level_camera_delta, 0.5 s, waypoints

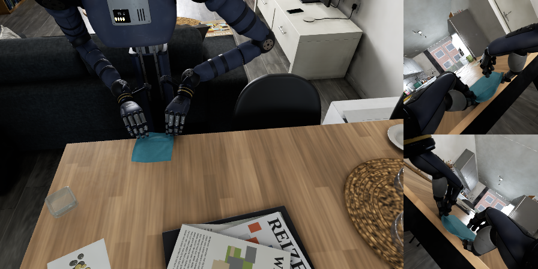R -234 695 681, 30 74 -61, 35 -68 -65, 27, tips 15 26 124, 21 68 125, 4 69 125, -12 67 122, -28 69 110. L -142 696 691, -22 85 -47, 24 52 82, 0, tips 12 -43 125, 20 -51 126, 4 -49 126, -13 -47 121, -27 -49 110. Camera 722, -2 72 69, 100 3 0

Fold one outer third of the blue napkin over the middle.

R499501503500500500484t499506500i500490500m500489500r500492500l500491500 L500500500t504479492i499514495m501506497r500500500l500499500
